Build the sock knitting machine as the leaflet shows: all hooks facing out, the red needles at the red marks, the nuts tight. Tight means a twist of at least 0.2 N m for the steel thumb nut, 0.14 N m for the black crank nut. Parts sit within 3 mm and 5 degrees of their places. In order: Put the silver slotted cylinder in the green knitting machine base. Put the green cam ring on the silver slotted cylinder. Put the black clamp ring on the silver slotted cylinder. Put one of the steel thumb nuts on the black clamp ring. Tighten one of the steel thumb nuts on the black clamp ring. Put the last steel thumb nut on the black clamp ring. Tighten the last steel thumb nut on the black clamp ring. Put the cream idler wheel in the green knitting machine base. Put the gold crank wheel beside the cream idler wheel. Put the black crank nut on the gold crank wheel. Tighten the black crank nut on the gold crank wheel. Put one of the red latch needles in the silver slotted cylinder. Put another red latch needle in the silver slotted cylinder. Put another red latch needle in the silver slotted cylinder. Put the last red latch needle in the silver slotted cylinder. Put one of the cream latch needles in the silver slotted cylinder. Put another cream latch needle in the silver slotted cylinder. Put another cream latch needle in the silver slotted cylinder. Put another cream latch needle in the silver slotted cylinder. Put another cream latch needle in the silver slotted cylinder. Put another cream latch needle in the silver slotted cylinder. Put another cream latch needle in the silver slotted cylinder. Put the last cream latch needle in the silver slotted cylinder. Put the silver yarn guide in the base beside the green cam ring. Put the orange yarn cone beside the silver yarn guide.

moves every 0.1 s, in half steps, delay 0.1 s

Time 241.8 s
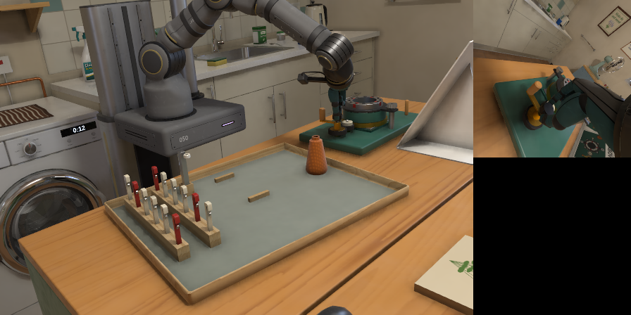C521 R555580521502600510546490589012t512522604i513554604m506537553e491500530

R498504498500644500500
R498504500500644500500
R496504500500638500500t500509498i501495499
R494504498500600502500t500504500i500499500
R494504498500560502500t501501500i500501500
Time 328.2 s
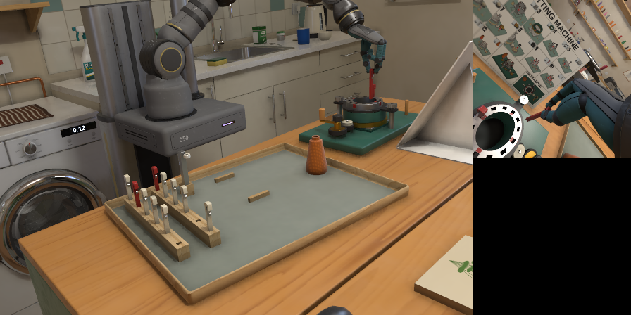C521 R581554530501600496567496426002t513528605i513548606m506537554e487496574

R519520521
Rt499507498
hold
hold
R500502500
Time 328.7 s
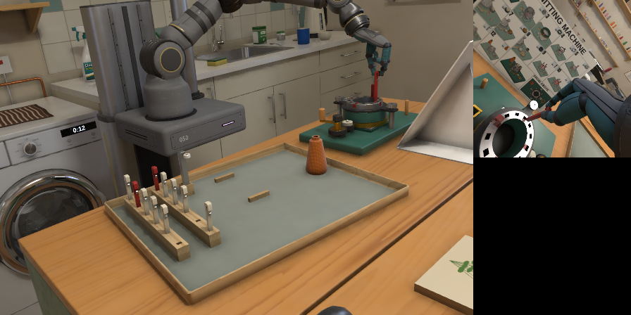C521 R584557534502600496567496426002t512529605i513548606m506537554e490501576

hold
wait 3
Rt502507498
hold
R498500496
hold
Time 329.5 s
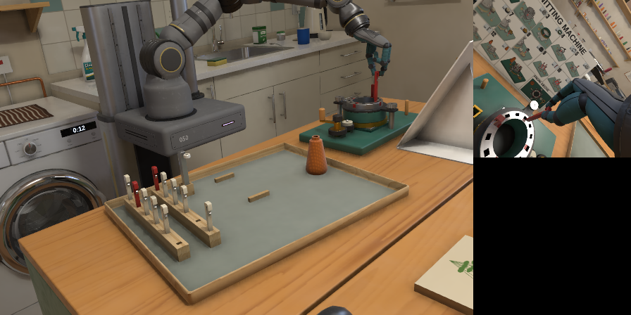C521 R584557534502600496567496426002t512528605i513548606m506537554e490501576

hold
hold
hold
R504504500
R508504500502502498500
R508506500
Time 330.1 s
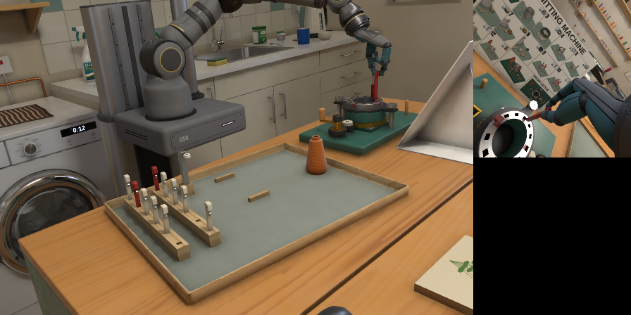C521 R585557534502600496567496426002t513528605i513548606m506537554e490501576

R506504500
hold
hold
hold
R500502500498500500500
R498502502494500498500
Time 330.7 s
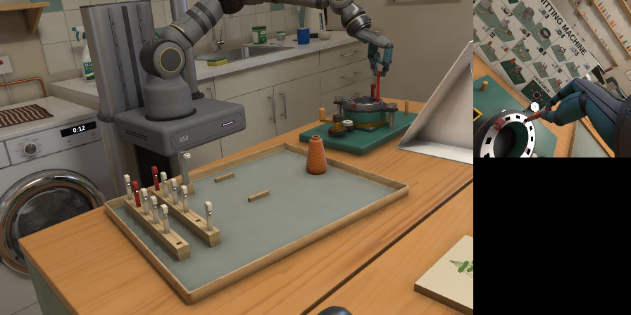C521 R586557534503600497567496426002t513528605i513548606m506537554e491501576

hold
hold
R500508500
R500514498
R500516498
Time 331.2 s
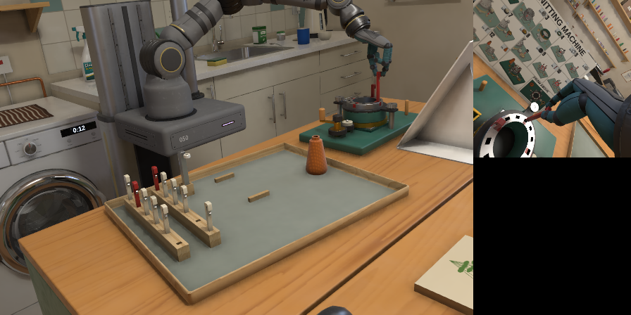C521 R586558534503600494567494426002t513528605i513548606m506537554e490502577

hold
hold
hold
R500500500
R500492500
hold
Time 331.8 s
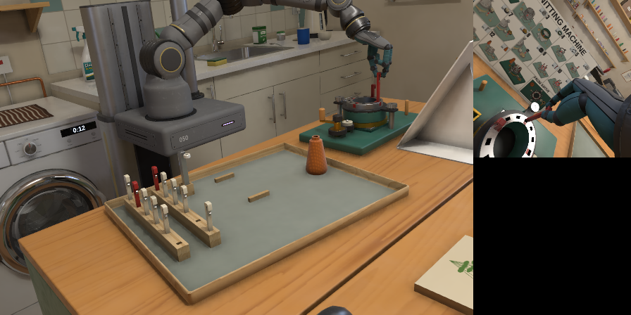C521 R586558534504600494567493426001t513529604i513548606m506537554e491502577

hold
hold
hold
R498500498
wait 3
R500500500502500500500
